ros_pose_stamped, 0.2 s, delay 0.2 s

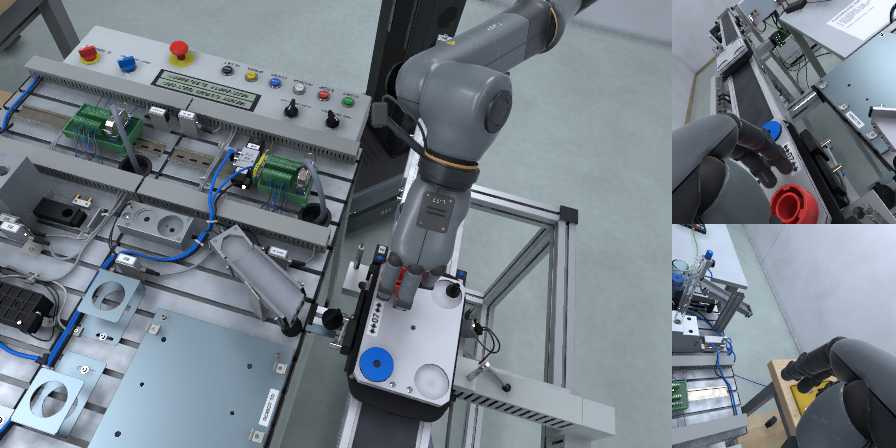R 606 3 1234, 0 0 -100, 100 0 0, 96, tips 17 -13 122, 29 106 124, 6 107 125, -18 107 121. L 476 708 977, 0 -1 -100, -69 -72 1, 54, tips 17 -12 123, 27 -84 125, 6 -82 125, -13 -40 67. Camera 710 878 1514, -31 -42 -85, -87 49 8
right_pose: {position: {x: 0.6062, y: 0.0029, z: 1.2341}, orientation: {x: -0.707, y: -0.708, z: 0.000, w: 0.000}}
right_gripper: {position: 0.0960}
right_thumb: {thumb_x: 0.0168, thumb_y: -0.0127, thumb_z: 0.1219}
right_index: {index_x: 0.0291, index_y: 0.1059, index_z: 0.1235}
right_middle: {middle_x: 0.0056, middle_y: 0.1070, middle_z: 0.1246}
right_ring: {ring_x: -0.0180, ring_y: 0.1068, ring_z: 0.1211}
left_pose: {position: {x: 0.4757, y: 0.7076, z: 0.9775}, orientation: {x: 0.927, y: -0.374, z: 0.000, w: 0.003}}
left_gripper: {position: 0.0543}
left_thumb: {thumb_x: 0.0171, thumb_y: -0.0122, thumb_z: 0.1235}
left_index: {index_x: 0.0269, index_y: -0.0836, index_z: 0.1246}
left_middle: {middle_x: 0.0056, middle_y: -0.0824, middle_z: 0.1246}
left_ring: {ring_x: -0.0131, ring_y: -0.0403, ring_z: 0.0667}

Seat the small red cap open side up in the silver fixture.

right_pose: {position: {x: 0.6059, y: 0.0028, z: 1.2342}, orientation: {x: -0.706, y: -0.708, z: 0.000, w: 0.000}}
left_pose: {position: {x: 0.4758, y: 0.7077, z: 0.9750}, orientation: {x: 0.927, y: -0.374, z: 0.000, w: 0.002}}
left_gripper: {position: 0.0528}
left_thumb: {thumb_x: 0.0170, thumb_y: -0.0135, thumb_z: 0.1235}
left_index: {index_x: 0.0268, index_y: -0.0808, index_z: 0.1248}
left_middle: {middle_x: 0.0056, middle_y: -0.0802, middle_z: 0.1246}
left_ring: {ring_x: -0.0131, ring_y: -0.0398, ring_z: 0.0670}
